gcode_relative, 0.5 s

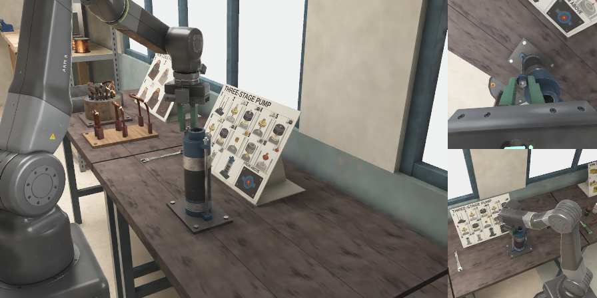R 494 205 243, 0 0 -100, 67 -74 0, 21. Base. Camera 32 -769 606, 47 80 -37, 86 -51 0

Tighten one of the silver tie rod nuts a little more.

G91 G1 X-0.1 Y-0.2 Z-0.6
